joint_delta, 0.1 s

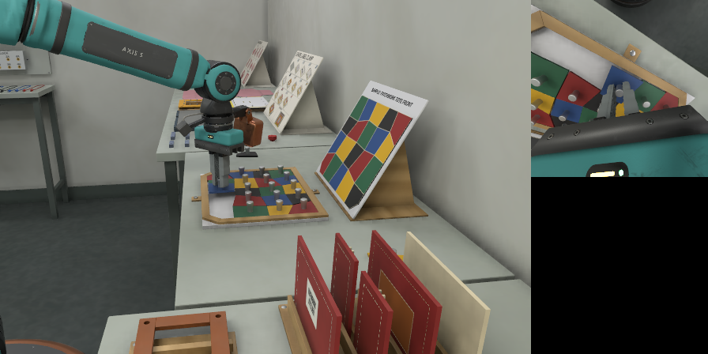R joints -41 -3 114 0 69 -18, 471 359 41, 0 0 -100, -86 51 0, 13. Camera 744 -624 383, -16 94 -31, 99 17 -1

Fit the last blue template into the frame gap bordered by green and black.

R500502502501498498487
